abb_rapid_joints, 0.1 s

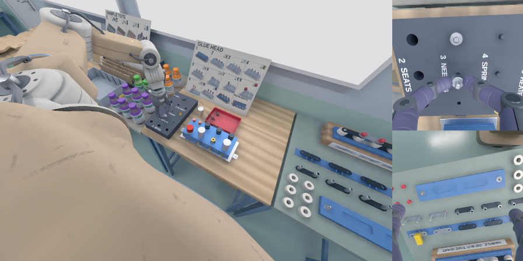R joints 131 2 136 76 53 51 102, 452 -431 275, 0 0 -100, 0 100 0, 126, tips 0 -74 146, 0 74 147. L joints 95 74 -122 98 -63 -2 -54, 301 505 30, 0 0 -100, 97 23 0, 12, tips 0 14 146, 0 -14 146. Torso joints 610. Base. Head 44 55. Camera 68 52 579, 41 40 -82, 70 -72 0
T_ROB_R: MoveAbsJ [131.5,2.5,136.0,75.6,53.0,51.0,102.1], vmax, fine, tool0;
T_ROB_R: g_MoveTo 126.1;
T_ROB_R: Set_thumb [0.0,-74.4,146.1];
T_ROB_R: Set_index [0.0,73.6,146.7];
T_ROB_L: MoveAbsJ [95.2,73.8,-121.6,97.9,-63.2,-2.3,-53.6], vmax, fine, tool0;
T_ROB_L: g_MoveTo 11.9;
T_ROB_L: Set_thumb [0.0,14.5,145.8];
T_ROB_L: Set_index [0.0,-14.0,146.2];
Set_torso [610.2];
Set_base [0.0,0.0,0.0];
Set_head [44.1,55.1];

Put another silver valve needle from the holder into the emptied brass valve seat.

T_ROB_L: MoveAbsJ [96.7,74.4,-120.9,98.7,-65.3,-2.0,-53.4], vmax, fine, tool0;
T_ROB_L: g_MoveTo 0.0;
T_ROB_L: Set_thumb [0.0,10.0,144.2];
T_ROB_L: Set_index [0.0,-7.4,143.8];
